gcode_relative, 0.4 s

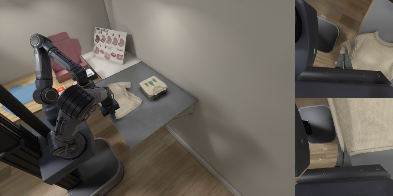R 341 -123 835, 0 0 -100, 100 0 0, 3. L 300 130 862, 1 2 -100, 95 32 2, 3. Base. Camera 225 -729 1582, 38 57 -73, 79 -61 -7

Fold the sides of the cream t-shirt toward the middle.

T1 G91 G1 X9.7 Y-0.3 Z7.2 A0.1 B5.3 C0.0 S1.4
T2 G91 G1 X29.0 Y-0.1 Z15.2 A0.8 B5.1 C-9.8 S0.0
